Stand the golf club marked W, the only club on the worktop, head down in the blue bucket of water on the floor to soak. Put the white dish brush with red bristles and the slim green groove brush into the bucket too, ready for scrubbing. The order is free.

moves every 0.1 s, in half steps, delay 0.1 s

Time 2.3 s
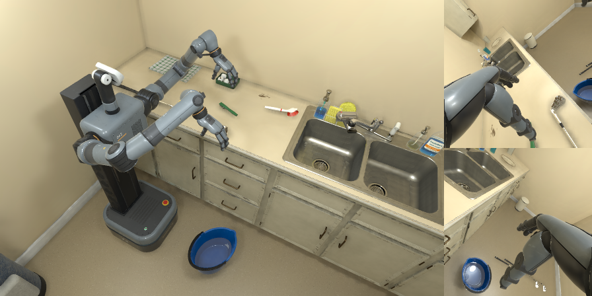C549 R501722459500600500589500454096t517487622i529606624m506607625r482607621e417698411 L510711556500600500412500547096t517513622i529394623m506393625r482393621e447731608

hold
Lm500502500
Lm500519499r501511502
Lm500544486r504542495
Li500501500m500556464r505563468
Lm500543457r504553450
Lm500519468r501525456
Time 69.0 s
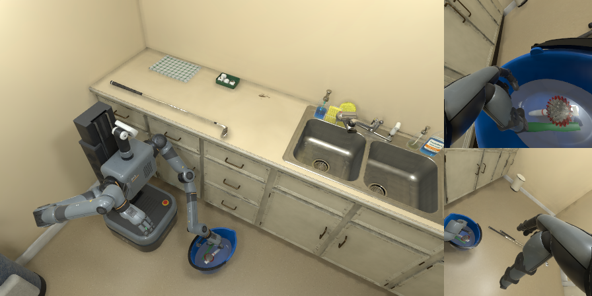C549 R418809400502600502587499450096t517487622i529606623m506607625r482607621e313794400 L507959436498600503401497515024t517481608i526426609m506456575r487460567e458871515

R500460500e500460500 L500460500e500460500
R500460500e500460500 L500460500e500460500
R500462500e500460500 L502462501e498460499
R500460500e500458500 L500460500e500460500
R500460500e500460500 L498460499e500460500
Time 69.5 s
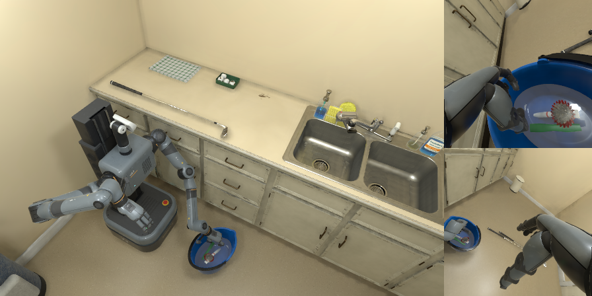C549 R417798401502600502587499450096t517487622i529606623m506607625r482607621e313784400 L508948436498600503401497515024t517481608i526426609m506456575r487460567e458860515

R500460500e500460500 L500460500e500460500
R500460500e500460500 L500462500e498460499
R500460500e500460500 L500462500e498460499
R500462500e500460500 L500460500e500460500
R500462500e500460500 L500460500e499460502
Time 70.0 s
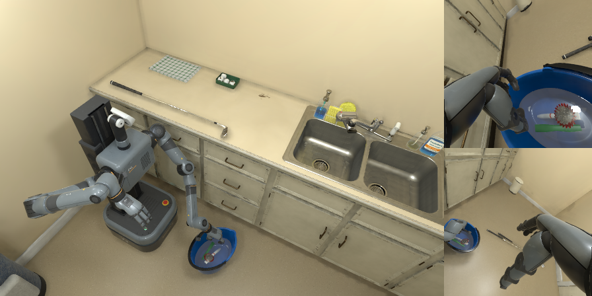C549 R417788400502600502587499450096t517487622i529606623m506607625r482607621e313773400 L507937436498600503401497515024t517481608i526426609m506456575r487460567e458849514

R499460502e500460500 L500460500e499460502
R499460502e500460500 L500460500e500460500
R500460500e500460500 L500460500e500460500
R500460500e500458500 L500460500e500460500
R500460500e500458500 L500460500e500460500
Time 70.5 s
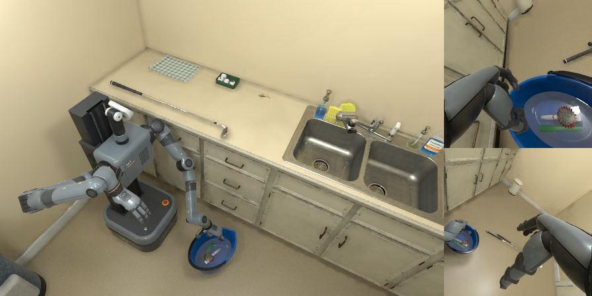C549 R417777400502600502587499450096t517487622i529606623m506607625r482607621e312762400 L507927436498600503401497515024t517481608i526426609m506456575r487460567e458838515

R500458500e501460498 L500458500e501460503
R500458500e501460498 L500458500e501460503
R500460500e500460500 L499460502e500460500
R500458500e500458500 L500460500e500458500
R500460500e500458500 L500460500e500460500
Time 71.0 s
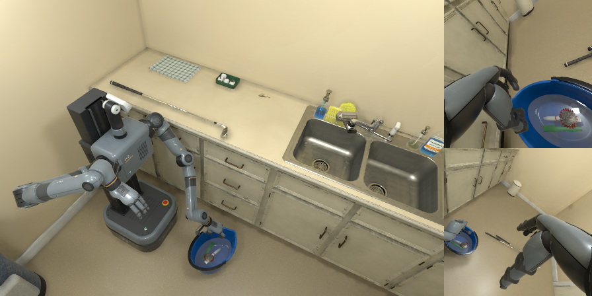C549 R417766400502600502587499450096t517487622i529606623m506607625r482607621e313751400 L507915436498600503401497515024t517481608i526426609m506456575r487460567e458827515

R499464502e499460502 L500462500e498462499
R499462502e500460500 L500462500e500460500
R500458500e501460498 L500460500e502460501
R502460501e500460500 L500460500e500460500
R502460501e500460500 L500460500e499460502
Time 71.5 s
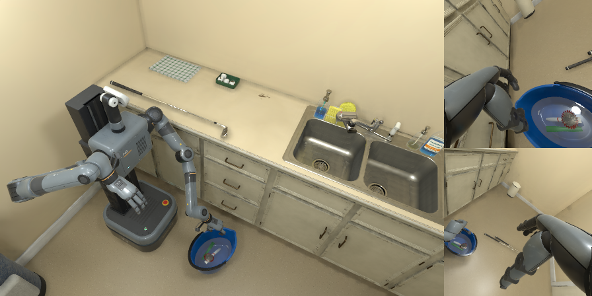C549 R417755400502600502587499450096t517487622i529606623m506607625r482607621e313740400 L507905436498600502401497515024t517481608i526426609m506456575r487460567e458817515

R500462500e500462500 L500462500e498462499
R500460500e500462500 L500460500e499462502
R500464500e499462502 L500464500e498462499
R500462500e500462500 L500462500e500460500
R499462502e500462500 L500460500e500460500
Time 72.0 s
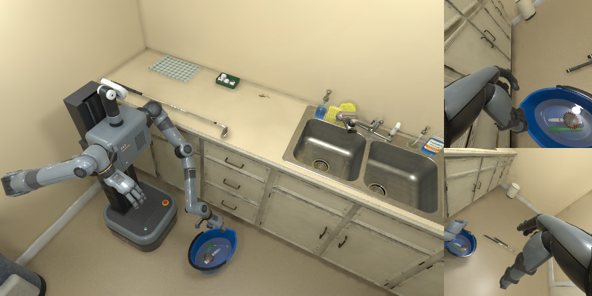C549 R418745401502600502587499450096t517487622i529606623m506607625r482607621e313730400 L508895436498600503401497515024t517481608i526426609m506456575r487460567e458806515

R499458502e500460500 L500458500e499460502
R500460500e499460502 L499462502e498460499
R500466500e496460503 L500466500e496460495
R500474500e495462504 L500472500e491462491
R500480500e496472503 L498478499e494472495
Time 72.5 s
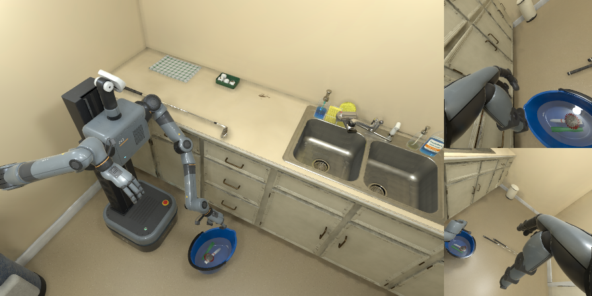C549 R418735401502600502587499450096t517487622i529606623m506607625r482607621e312719400 L508884436498600503401497515024t517481608i526426609m506456575r487460567e457796514

R500486500e499484502 L500486500e498484499
R500492500 Le502494501
hold
hold
hold
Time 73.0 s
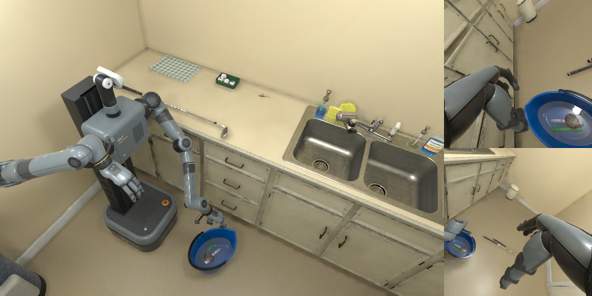C549 R418732401502600502587499450096t517487622i529606623m506607625r482607621e312715401 L507882436498600503401497515024t517481608i526426609m506456575r487460567e456791513

R500496500 L500496500
R500492500e500492500 L502492501e499492502
R500486500e500484500 L502486501e499486502
R499478502e500478500 L499478502e499478502
R499472502e500472500 L497472501e499472502
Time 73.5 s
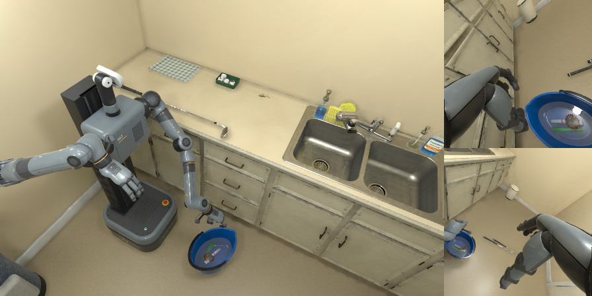C549 R418730401502600502587499450096t517487622i529606623m506607625r482607621e312713401 L508880436498600503401497515024t517481608i526426609m506456575r487460567e457790513

R500466500e500466500 L500466500e498464499
R500460500e500462500 L500460500e500460500
R500454500e501458498 L500454500e504458505
R500448500e505458496 L500448500e509458509
R500454500e504460497 L502454501e504460505
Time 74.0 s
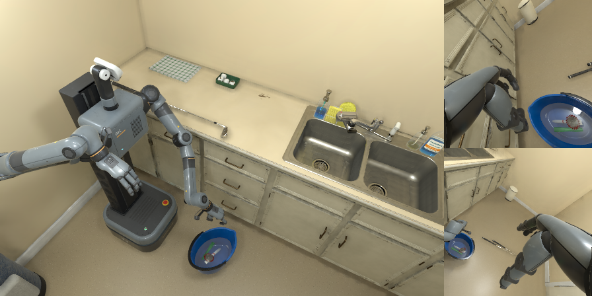C549 R418719400502600502587499450096t517487622i529606623m506607625r482607621e312704400 L507869436498600503401497515024t517481608i526426609m506456575r487460567e457780514

R499458502e501462498 L500458500e501460503
R500460500e500460500 L498460499e500460500
R500460500e500460500 L498460499e500460500
R500462500e500460500 L500462500e498462499
R499460502e500462500 L501460503e499462502
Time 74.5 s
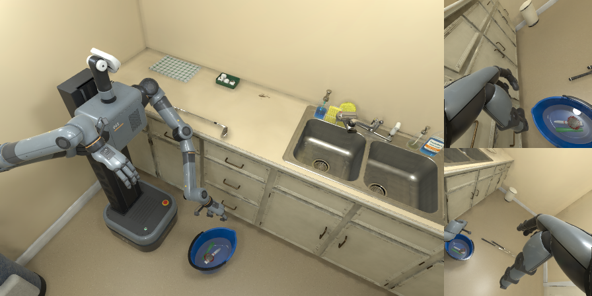C549 R418708400502600502587499450096t517487622i529606623m506607625r482607621e313693400 L507858436498600503401497515024t517481608i526426609m506456575r487460567e458770515

R499458502e500460500 L500458500e501458503
R500460500e500460500 L500460500e500458500
R500462500e500460500 L500462500e498460499
R500462500e500460500 L500462500e498460499
R500458500e500458500 L500458500e502460501
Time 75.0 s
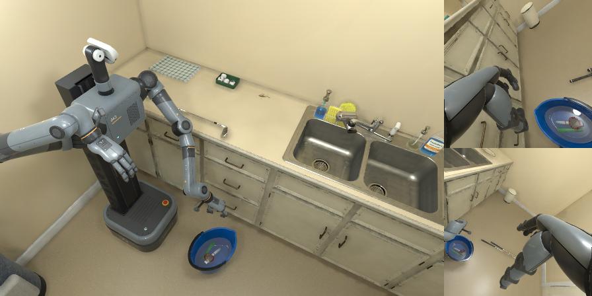C549 R417697401502600502587499450096t517487622i529606623m506607625r482607621e313682400 L507847436498600503401497515024t517481608i526426609m506456575r487460567e458759515

R500458500e500460500 L500458500e501460503
R499460502e500460500 L500460500e500460500
R500460500e500460500 L500460500e500460500
R500460500e500460500 L500460500e500460500
R500460500e500460500 L499460502e499460502
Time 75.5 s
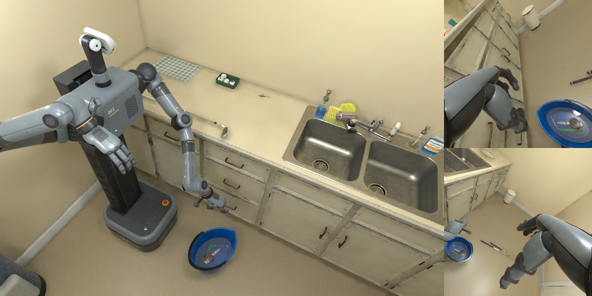C549 R417686400502600502587499450096t517487622i529606623m506607625r482607621e313672400 L507836436498600502401497515024t517481608i526426609m506456575r487460567e458748515

R500460500e500458500 L499460502e498460499
R499458502e500458500 L500458500e500458500
R499458502e500458500 L500458500e500458500
R500460500e500458500 L500460500e498458499
R500458500e500458500 L500458500e500458500
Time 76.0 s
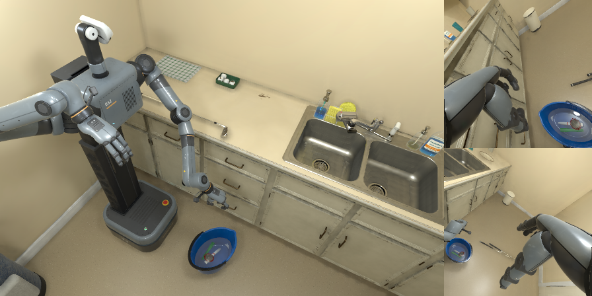C549 R417675401502600502587499450096t517487622i529606623m506607625r482607621e312660400 L507825436498600503401497515024t517481608i526426609m506456575r487460567e458737515

R500460500e500458500 L500458500e500458500
R500458500e500458500 L502458501e500458500
R502458501e500458500 L500458500e500458500
R500460500e500458500 L500460500e500458500
R500460500e500460500 L500460500e498460499
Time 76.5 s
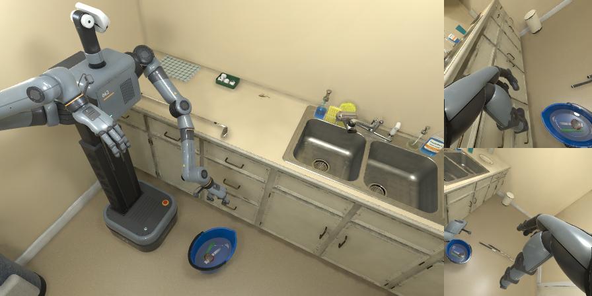C549 R418664401502600502587499450096t517487622i529606623m506607625r482607621e313649400 L507813436498600503401497515024t517481608i526426609m506456575r487460567e458726515

R499456502e500460500 L500458500e502460501
R499460502e500460500 L498460499e500460500
R500462500e500460500 L500460500e500460500
R500460500e500460500 L500460500e500460500
R500460500e500460500 L500460500e500460500
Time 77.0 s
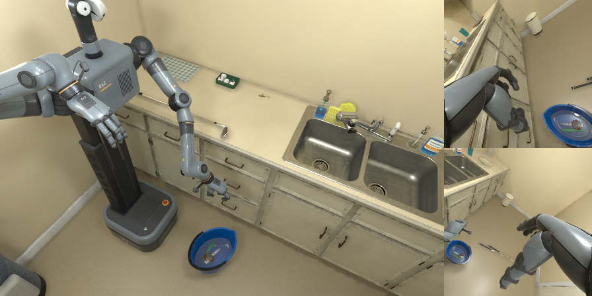C549 R418653400502600502587499450096t517487622i529606623m506607625r482607621e312638400 L507803436498600503401497515024t517481608i526426609m506456575r487460567e458715515

R500460500e500460500 L500460500e500460500
R500462500e500460500 L499462502e498462499
R499462502e500460500 L499462502e498460499
R499462502e499458502 L500464500e497458496
R500468500e496460503 L501468498e495460493
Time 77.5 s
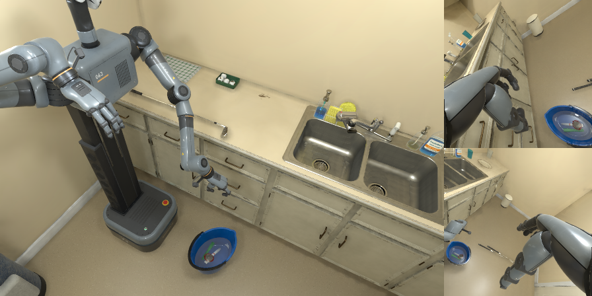C549 R417642401502600502587499450096t517487622i529606623m506607625r482607621e312627400 L507792436498600503401497515024t517481608i526426609m506456575r487460567e457704515

R500476500e496466503 L500474500e494468495
R500482500e499478502 L500482500e495478497
R500488500e500488500 L500488500e499490502
R500494500 Le501496503
hold
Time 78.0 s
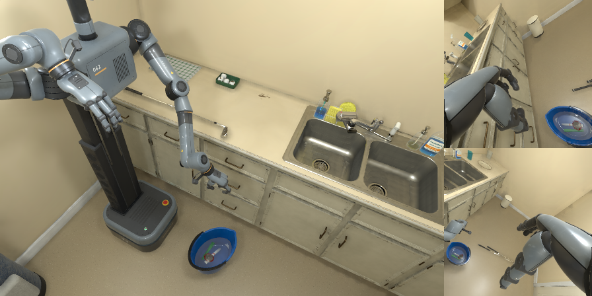C549 R417638401502600502587499450096t517487622i529606623m506607625r482607621e312620401 L507787436498600503401497515024t517481608i526426609m506456575r487460567e456697513

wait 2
Lt500501501i500499502m500500501
Lt500505508i501491510m500498513
Lt500517514i502479515m500486534
Lt500525513i502473511m500456546
Lt500525506i502479504m500446535
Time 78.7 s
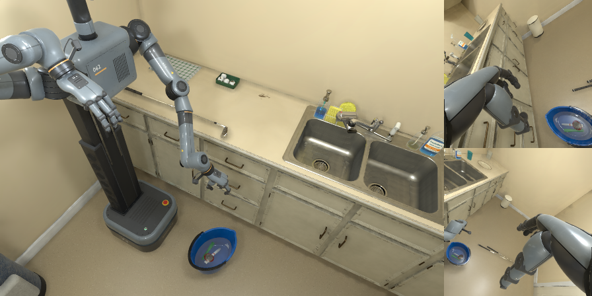C549 R417637401502600502587499450096t517487622i529606623m506607625r482607621e312620401 L507787436498600503401497515045t517492619i528410623m506451599r487460567e456696513

Lm500452516
Li500497499m500474502
Lt500503499m500488499
Li500499500
L495488506502496501500t500489502i499508502m500505500
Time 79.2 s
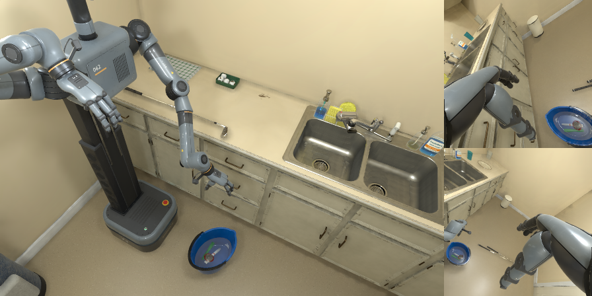C549 R418637401502600502587499450096t517487622i529606623m506607625r482607621e312620401 L507787436498600503401497515096t516512622i529395623m506394625r487460567e456696513

L486466518503488504500t500483502i499515501m500512500
L478446534505480507500t500483501i499515501m500512500
L471438555509472509500t500488500i499510500m500512500
L465438572510468512500t500489500i499510500m500512500
L463442580508466515500t500489500i499511500m500512500e522500570
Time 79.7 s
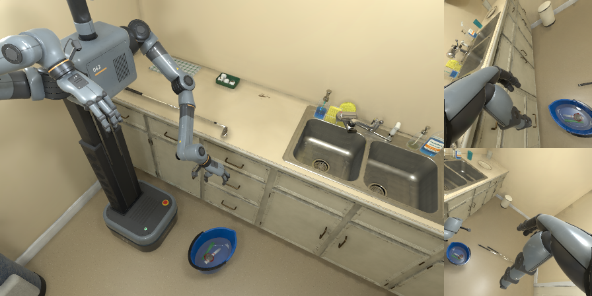C549 R418637400502600502587499450096t517487622i529606623m506607625r482607621e312620401 L502775445492599506400492498067t517493623i527411625m506409625r487460567e462696523

L467446582506466519500i499511500m500512500e518498570
L471452586506468519500i500504500m500505500
L472458593503468520500t500497500i500504500m500505500
L472462598502468519500t501500500m500501500
L474464602500468518500t500496499i500504499m500503499r500500498
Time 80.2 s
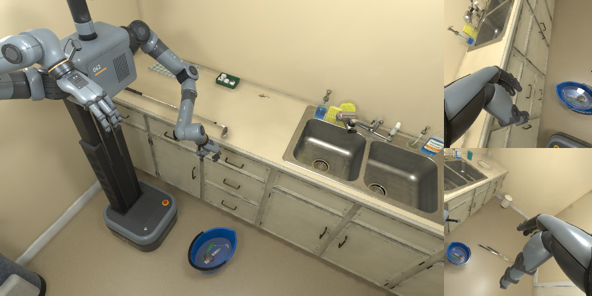C549 R418637400502600502587499450096t517487622i529606623m506607625r482607621e312620401 L493762468475597503408477468045t517483624i526423625m506421625r487460567e465697544

L476470603500468518500t500501500i500501500m500501500r500499500
L475476604498468517500t500496500i500502500m500503500r500500499e477494592
L479480606495470513500t500501500i500499500m500501500r500500501e473486596
L480482609494472511500m500501500
L477484610494474511500t500501500
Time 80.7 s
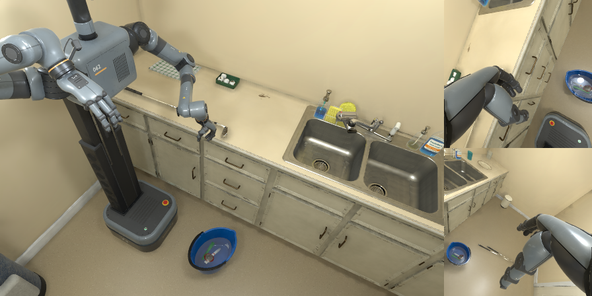C549 R418637401502600502587499450096t517487622i529606623m506607625r482607621e312620401 L486754495463592491424464445040t517481623i526425625m506424624r487460566e459696570

L478486608495474509500
L479490606495476504500
L475494604497478501500
L470500606498478499500e441440587
L464504608499478497500e439430579
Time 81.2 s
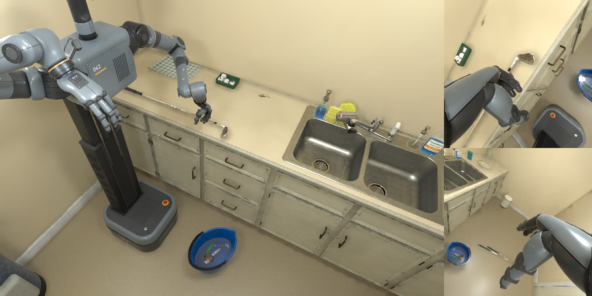C549 R418637401502600502587499450096t517487622i529606623m506607625r482607621e312620401 L480752523463590478440458432041t517482623i526424624m506424624r487460567e445688596

L464508605502480496500e439424570
L462512600504482493500
L461516597506484489500
L457518595509486487500
L450524591512486486500
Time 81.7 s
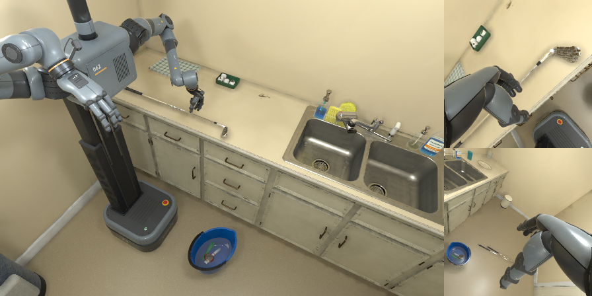C549 R418637401502600502587499450096t517487622i529606623m506607625r482607621e312620401 L470755550474593474450464421041t517482623i526424624m506424624r487460567e429668613

L445530589515486485500
L440534589520488483500e450472514
L441536584523490482500e455486508
L444540572524490481500e456512502
L449544559523492482500
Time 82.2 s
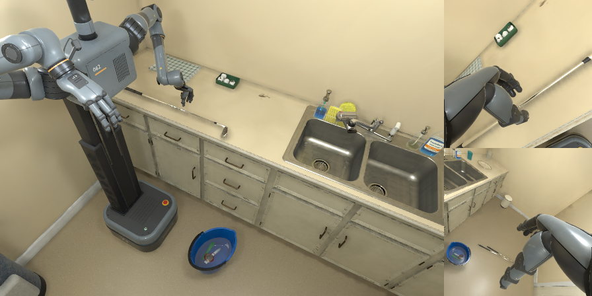C549 R417637401502600502587499450096t517487622i529606623m506607625r482607621e312620401 L456764574491599488455485412041t517482623i526424624m506424624r487460567e414657619

L460544542518494487500
L474534525513496493500
L488518510506498497500
hold
hold
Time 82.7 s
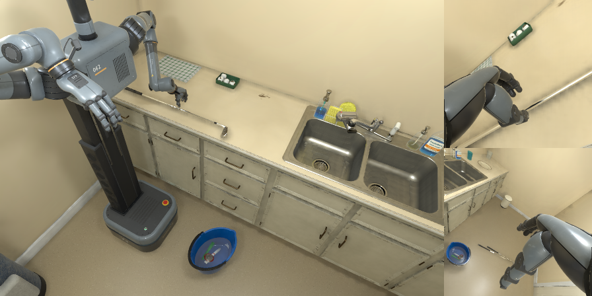C549 R417637401502600502587499450096t517487622i529606623m506607625r482607621e312620401 L449772582500600499458499409041t517482623i526424624m506424624r487460567e406665618

hold
L503526499
L504552500
L505558498e499548484
L503548499e503538486
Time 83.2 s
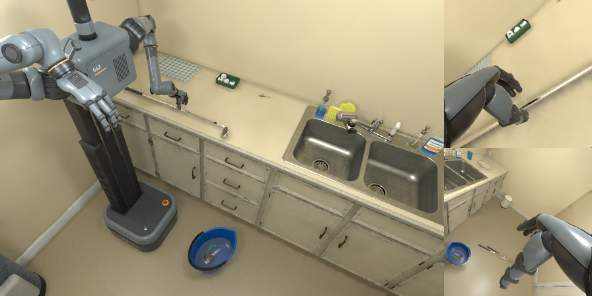C549 R417637401502600502587499450096t517487622i529606623m506607625r482607621e312620401 L449779582500600500458500409041t517482623i526424624m506424624r487460567e405670616

L503540499e502530488
L502530501
L502516501
hold
hold
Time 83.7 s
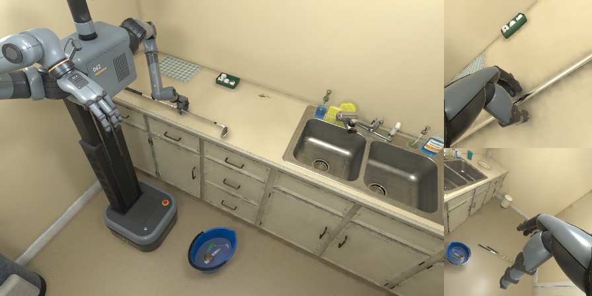C549 R418637401502600502587499450096t517487622i529606623m506607625r482607621e312620401 L450787582500600500458499409041t517482623i526424624m506424624r487460567e406677613

hold
Lt500498500i500502500m500502500
Lt500495500i500504500m500505500
hold
Lt500496500i500504500m500505500
Lt500497500i500504500m500505500
Lt500497500i500504500m500505500
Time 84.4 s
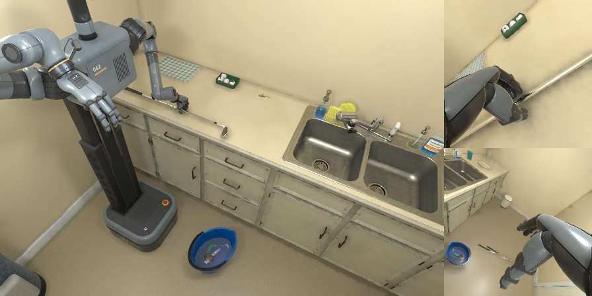C549 R418637401502600502587499450096t517487622i529606623m506607625r482607621e312620401 L450787582500600499458499409031t517477623i526429624m506430624r487460567e406677613

Lt500497500i500504500m500505500
Lt500497500i500504500m500505500
Lt500496500i500504500m500505500
Lt500496500i500504500m500505500
Lt500496500i500504500m500505500
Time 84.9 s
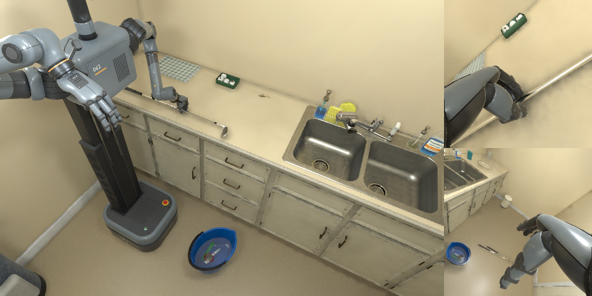C549 R418637401502600502587499450096t517487622i529606623m506607625r482607621e312620401 L450787582500600499458499409020t517473623i525435624m506438624r487460567e406677613

Lt500496500i500504500m500505500
Lt500496500i500504500m500505500
Lt500496500i500504500m500503500
Lt500496500i500504500m500499500
Lt500498500i500504500
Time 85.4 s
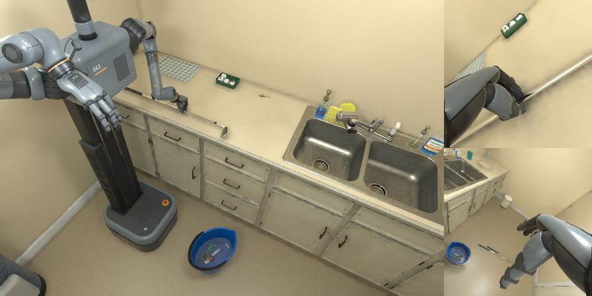C549 R418637401502600502587499450096t517487622i529606623m506607625r482607621e312620401 L450787583500600499458499409009t517468624i525441625m506443625r487460567e406677613

Lt500501500i500505500
Li500505500
Lt501490497i500504498m500505497r500500499
Lt502478492i499509495m500511495r500500497
Lt504468486i499514493m500515493
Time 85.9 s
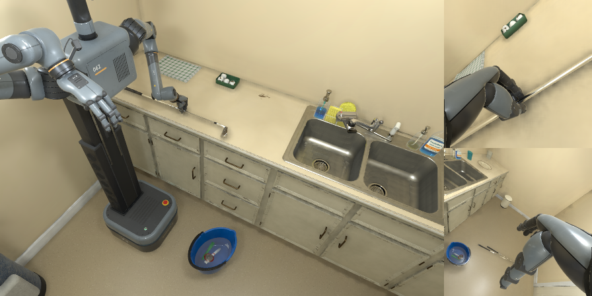C549 R418637401502600502587499450096t517487622i529606623m506607625r482607621e312620401 L450787583500600499458499409006t517466623i524445625m506443624r487460566e406677613

Lm500514493r500500497
Li499514494r500500497
L507488499502500501500t503480490r500500497
L513478500501502503500r500500497
L526464502503504504500t504480490i499513494m500508496r500500497
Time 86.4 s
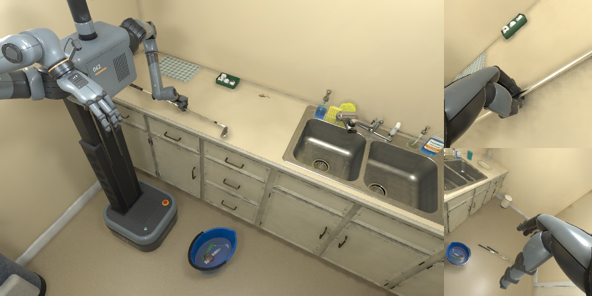C549 R417637401502600502587499450096t517487622i529606623m506607625r482607621e312620401 L451786582499600500458500409000t517455620i524447623m506450621r487460561e406677613

L537450506504506505500t504480490i499514494
L546442506504508505500r500499498e534460513
L548444503503510506500t504480490r500499498e539458511
L553444498505510507500t504480490m500508496e539464507
L556442495506510505500r500499499e538468504
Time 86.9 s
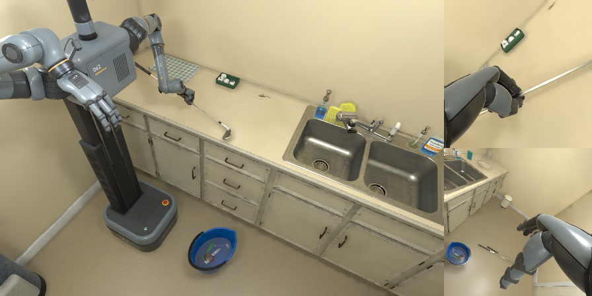C549 R418637401502600502587499450096t517487622i529606623m506607625r482607621e312620401 L461773584494600503452500412000t517454620i524446624m506450621r487459558e413668616

L558442492504508505500e536474501
L556446491504508505500t504480490i499515494r500499499e537474499
L561448491504510505500e540474496
L564450495504510505500t504479489m500509495e539474495
L562450494504508505500t504478489e534478495
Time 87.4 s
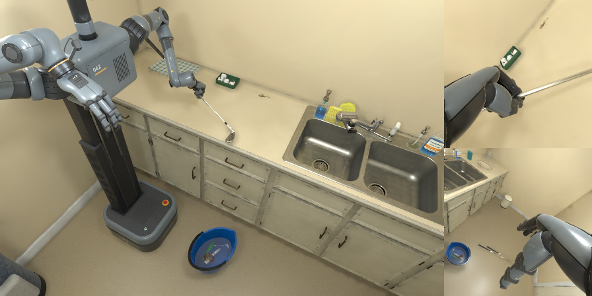C549 R418637401502600502587499450096t517487622i529606623m506607625r482607621e312620401 L477759582489599509444502417000t517455620i524447624m506451621r486458556e423661617

L561448491505508503500e532480494
L563450488504508502500
L566454487502508501500t504477488
L566456487502508501500t505476488i499514494
L564454486502508501500
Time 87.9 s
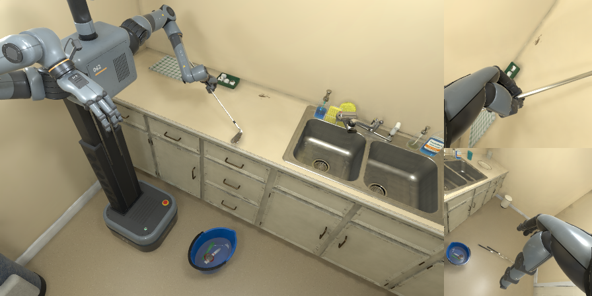C549 R418637401502600502587499450096t517487622i529606623m506607625r482607621e312620401 L494746580486598514438503422000t516456621i524447624m506452621r486457556e432657615

L562452485502506501500
L560450484502506501500i499516493
L557448482500508500500
L552446482500508500500
L552444482502508501500
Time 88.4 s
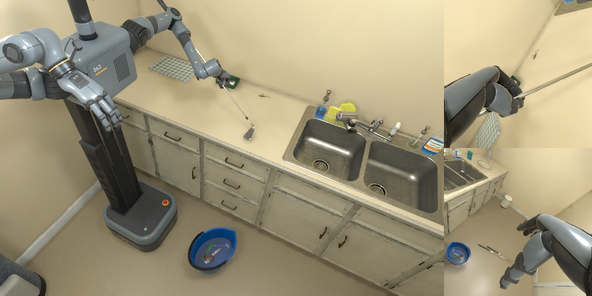C549 R418637401502600502587499450096t517487622i529606623m506607625r482607621e312620401 L510734576484597519432503426000t517456621i524446624m506453621r486457555e440657611

L554444483503508499500
L551448484503508499500
L547452488502508501500e529494483
L529468492500506500500e519490490
L511486497
